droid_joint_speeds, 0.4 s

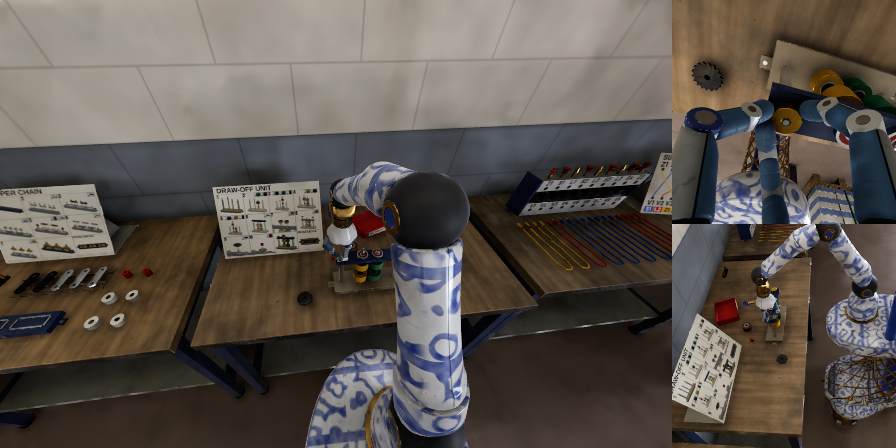R joints -7 23 6 103 -2 53 116, 500 90 1036, 1 1 -100, -21 -98 -1, 24, tips 0 -19 145, 18 14 146, -13 -11 136. Torso joints 592. Base. Camera 23 145 1622, 73 -6 -68, -8 -100 0

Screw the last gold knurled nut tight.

[0.25, 0.04, 0.32, -0.03, -0.17, 0.05, -1.65, 0.68, 0.000, -0.021, 0.008, 0.011, -0.001, 0.004, -0.021, 0.061, 0.021, 0.000, -0.001, 0.000, 0.000]
